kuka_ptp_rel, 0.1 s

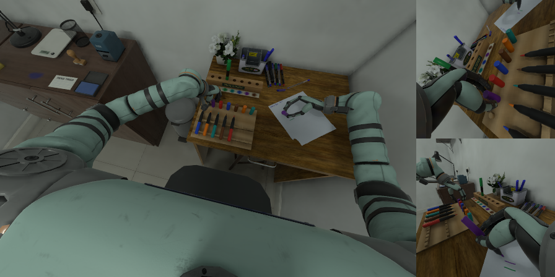R joints 29 38 -7 78 125 -96 14, 478 -219 77, -45 61 -65, 80 60 0, 10, tips 13 27 104, 18 50 105, 3 51 105. L joints 42 39 -47 104 57 -73 44, 497 92 41, 0 0 -100, -81 59 0, 25, tips 13 -21 104, 20 -58 105, 5 -58 105. Torso joints 230. Base. Camera 126 14 577, 33 11 -94, 22 -97 -3

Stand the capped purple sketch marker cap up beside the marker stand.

R: PTP_REL {A1 -0.05, A2 0.00, A3 0.00, A4 0.15, A5 -0.03, A6 0.04, A7 0.09}
R: GRIP(0.0)
L: GRIP(24.5)
